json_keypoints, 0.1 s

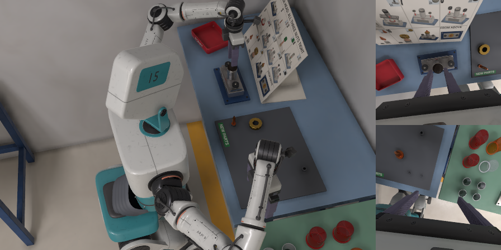R 320 -299 173, 0 0 -100, 0 -100 0, 128. L 474 311 149, 0 -1 -100, -12 -99 1, 36. Base. Camera -43 -844 1425, 15 57 -81, 95 -32 -4
{"right": {"points": [319.6, -299.5, 292.9, 319.7, -225.3, 172.9, 319.6, -373.3, 172.8]}, "left": {"points": [473.9, 311.3, 269.4, 470.8, 282.8, 149.6, 477.5, 338.4, 149.3]}, "base": [0.0, 0.0, 0.000]}

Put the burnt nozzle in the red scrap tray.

{"right": {"points": [319.5, -299.5, 292.7, 319.5, -225.5, 172.8, 319.5, -373.5, 172.7]}, "left": {"points": [473.7, 312.3, 245.8, 470.3, 284.6, 125.8, 477.2, 340.2, 125.8]}, "base": [-0.1, 0.0, 0.000]}
